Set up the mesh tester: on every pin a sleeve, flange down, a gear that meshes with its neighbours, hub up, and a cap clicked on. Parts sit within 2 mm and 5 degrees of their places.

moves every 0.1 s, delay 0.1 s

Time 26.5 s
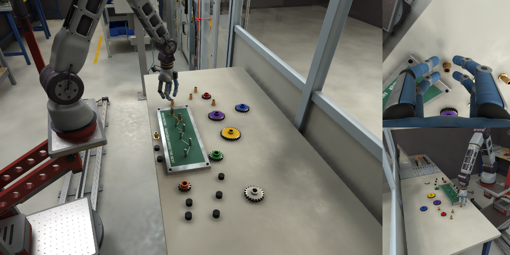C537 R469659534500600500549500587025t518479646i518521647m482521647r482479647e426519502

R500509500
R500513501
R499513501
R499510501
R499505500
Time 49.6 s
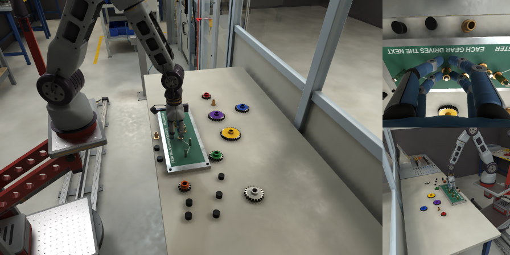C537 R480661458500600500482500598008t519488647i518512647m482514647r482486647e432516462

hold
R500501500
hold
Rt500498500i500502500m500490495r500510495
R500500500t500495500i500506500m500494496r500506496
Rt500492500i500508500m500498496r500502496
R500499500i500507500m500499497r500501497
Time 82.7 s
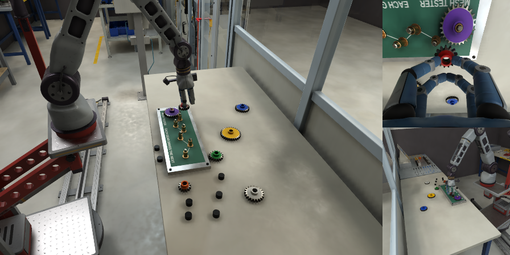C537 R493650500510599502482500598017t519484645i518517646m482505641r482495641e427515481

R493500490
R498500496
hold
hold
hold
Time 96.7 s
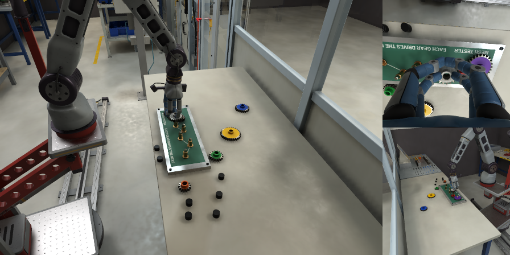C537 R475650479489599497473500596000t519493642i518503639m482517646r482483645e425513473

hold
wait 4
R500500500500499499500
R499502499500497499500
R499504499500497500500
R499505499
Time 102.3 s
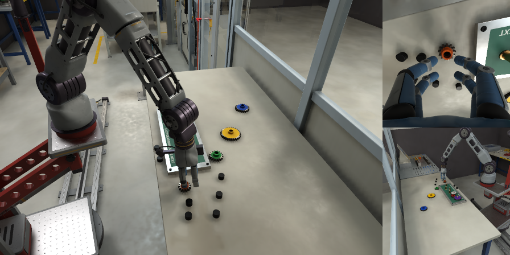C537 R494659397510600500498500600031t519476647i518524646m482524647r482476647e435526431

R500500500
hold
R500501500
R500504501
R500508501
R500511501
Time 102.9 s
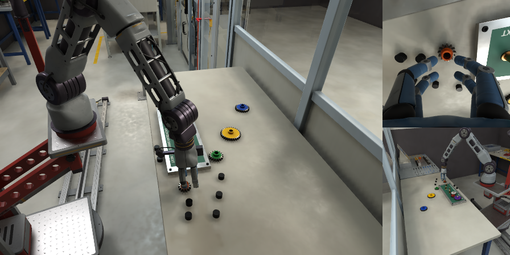C537 R494661397510599499498501600031t519476647i518524646m482524647r482476647e435526430

R499512501
R499510501
R500505500
R500502500
hold
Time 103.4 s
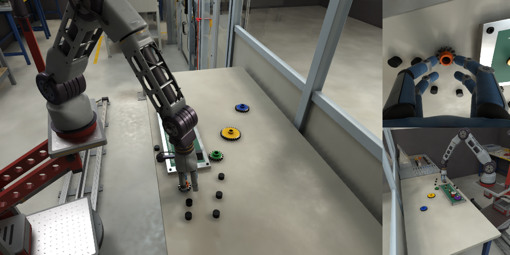C537 R494665397510599499498501600031t519476647i518524646m482524647r482476647e438528429

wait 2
R500501500t500504500i500497500m500496500r500503500
Rt500507500i500493500m500493500r500507500
R500501500t500510500i500490500m500490500r500510500
Rt500505500i500501500m500489500r500511500
Rt500510496i500486495m500488496r500511496
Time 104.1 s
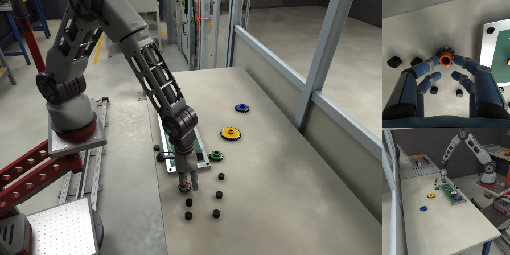C537 R493665398510599499498501600025t519480648i518522648m482517647r482483647e438528429

Rt500507497i500489496m500495497r500504497
Rt500505497i500490497m500500498r500500498
Rr500497500
hold
hold
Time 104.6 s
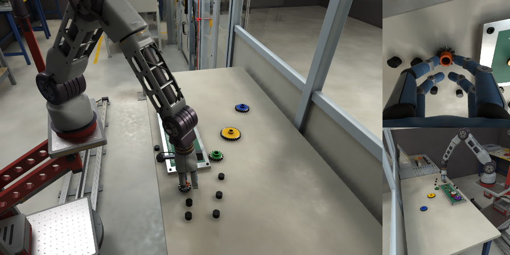C537 R493665398510599500498501600025t519481646i518522647m482511644r482488644e438528429

hold
R500497500
R500492501
R499483505t500506498i500490497m500498499r500502499
R498476512500499500500t500507498i500490497m500497499r500503499
R498473524501498500500t500508498i500489497m500496499r500504499
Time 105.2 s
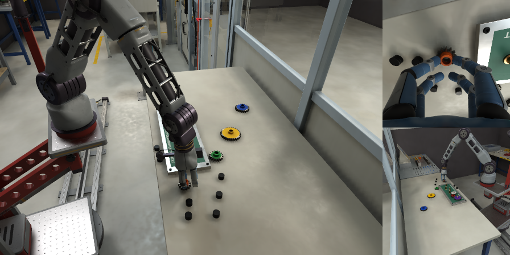C537 R493662398510599500498501600021t519482646i518519646m482511644r482488644e436526431

R499474535501497500500t500509497i500487496m500495499r500505499
R499479545500497500500t500511496i500485495m500495498r500506498
R499484550500497500500t500512496i500483494m500494498r500506498
R500489551500496500500t500513495i500482493m500494497r500506497
R499492550501496500500t500514495i500480492m500493497r500507497
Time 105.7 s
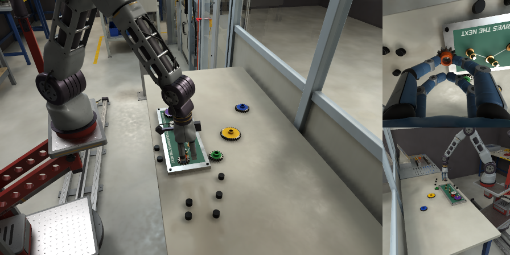C537 R493650418511599500493501600019t519483646i518519646m482506643r482493642e429517444

R500496549501497500500
R500498549500497500500t500515494i500478491m500491496r500509496
R500501551500497500500t500516493i500476490m500490495
R498501553501497500500t500517493i500475489m500489495r500511495
R498501552501497500500i500474488m500488494r500512494
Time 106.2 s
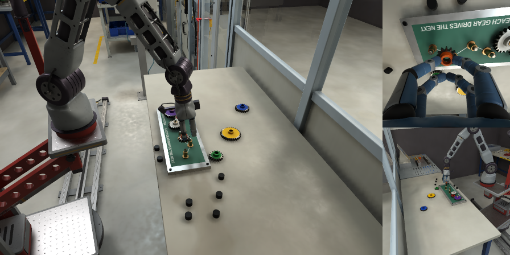C537 R493648445511599500487501599019t519484646i518519646m482505642r482494642e426513457

R499500550501496500500t500518492i500473488m500487494r500513494
R499502542501496500500t500519491i500472487m500486492r500514493
R499504532501497500500t500520491i500471486m500485492r500515492
R499504521501498500500t500521490i500470485m500484491r500516491
R499503512500498500500t500522490i500469485m500483491r500517491
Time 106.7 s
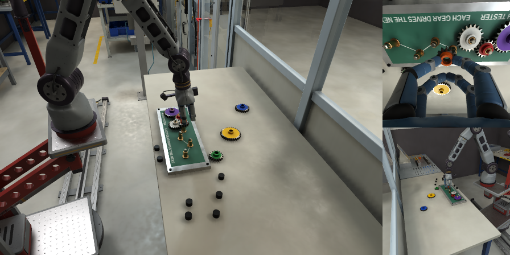C537 R493649469511599502481500598018t519484646i518518646m482505642r482494642e427513467

R500501505t500522489i500467484m500482490r500518490
Rt500523489i500466483m500481489r500519490
R500500500501500500500t500524488i500465482m500480488r500520489
Ri500464481m500479487r500521488
Rt500525487i500463480m500478486r500522487
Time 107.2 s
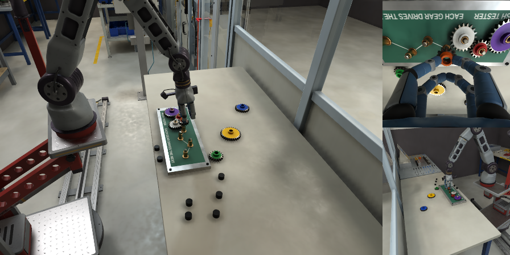C537 R492650472511599502479500598018t519484646i518518646m482505642r482495642e427513469

Rt500526486i500462479m500477485r500523486
R500500499500498500500
R499502499500497500500t499528485i500460477m500475484r500524484
R499504499i500459476m500474483r500525483
R499505500500499500500t500529484i500458475m500473482r500526482
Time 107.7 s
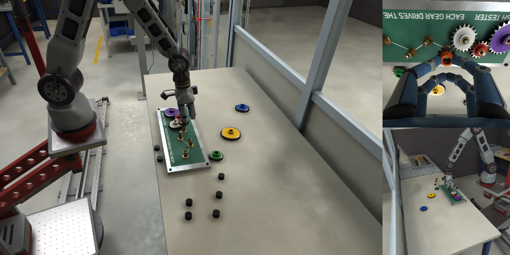C537 R492650472511599503477500597018t519485646i518518646m482505642r482495642e427514468

R500505500i500457474m500473481r500527482
R500505500t500530483i500457473m500472480r500528481
R500506500t500531482i500456472m500471479r500529480
R500506500i500455470m500470478r500530479
R500506500t500532481i500454470m500469478r500530478
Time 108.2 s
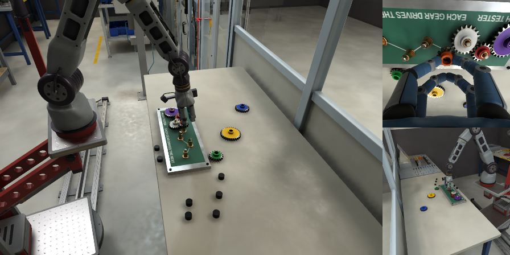C537 R492653472511599503476500597017t518485646i518518646m482505642r482495642e430515468

R500506501t500533480i500453468m500469476r500531477
R500506500i500452467m500468475r500532476
R500505500t500534479i500452466m500467475r500533475
R500505500
R500505501
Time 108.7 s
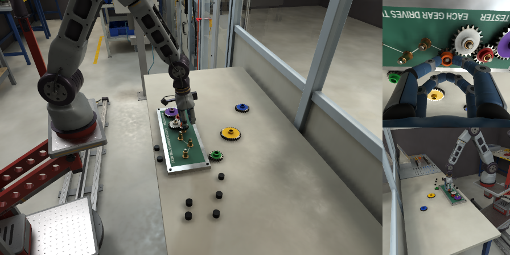C537 R492657472511599503476500597017t519485646i518518646m482504642r482495642e432516469

R500505500
R500505500
R500506500
R499505500
R500503500
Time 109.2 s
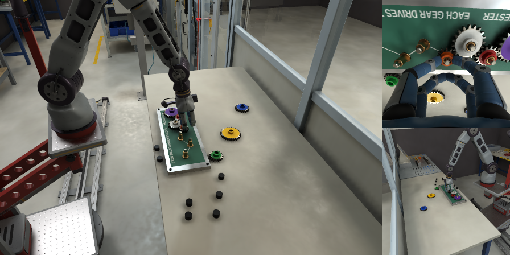C537 R492660472511599503476500597017t519485646i518518646m482504642r482495642e435518469

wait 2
Rt500527486i500460477m500473482r500527482
R499500500t500510496i500485495m500490495r500510495
R500499500t500499500i500500501m500500501r500500501
R500499500i500501500m500501500r500499500
R500498500
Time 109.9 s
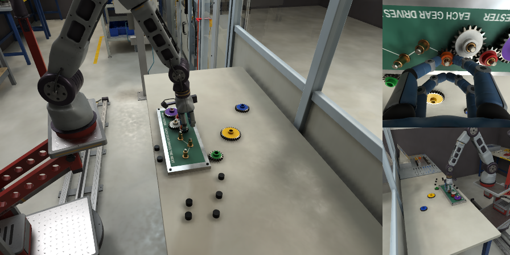C537 R492660472511599503476500597020t519484646i518520647m482506643r482494642e435518469

Rt500500499i500500499m500500499r500500499
R504499503500501500500t500498499i500501499m500502499r500498499
R509499506500502500500t500493500i500505500m500510502r500490502
R517500511500503500500t500492501i500505500m500513503r500487503
R525500516500504500500i500503500m500513504r500488504
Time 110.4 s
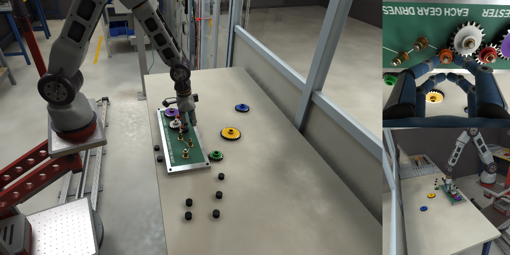C537 R494659473511599503478500597026t519480646i518522646m482509642r482490642e435518469

R533500523500505501500t500499500i500499500m500509502r500492502
R540499527500505500500t500501500i500499500m500505501r500495501
R545499529500504500500m500503501r500497501
R546499530500504500500
R547500531500505500500
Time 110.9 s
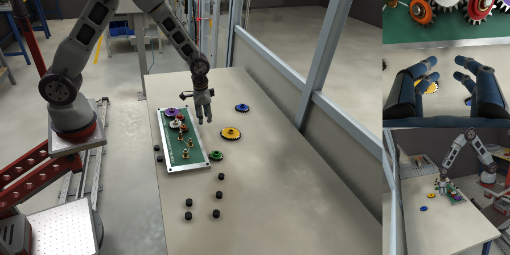C537 R513659485510599501486500599033t519476646i518524647m482523646r482477646e445525476

R547501532500505499500
R545502531500505499500
R544501532500505499500
R544501531501504499500
R543502530501504500500
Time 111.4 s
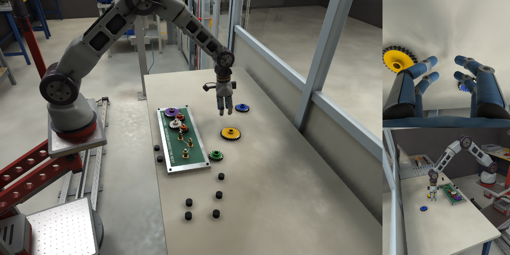C537 R537659501510599500495501600032t519476646i518524647m482524647r482476647e458540485

R542503528500505500500
R541503527500505499500
R536501522500505499500
R529499517500504499500
R518498512501503499500
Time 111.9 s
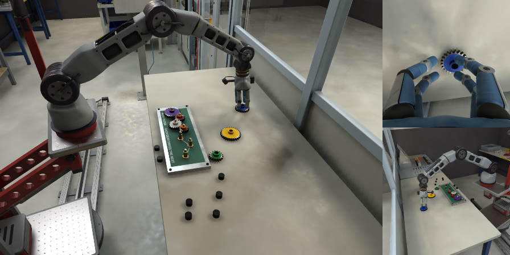C537 R559660515510600499504500600032t519476646i518524647m482524647r482476647e469560493

R509499507501502499500
R504499503
R502500501500501500500
hold
hold
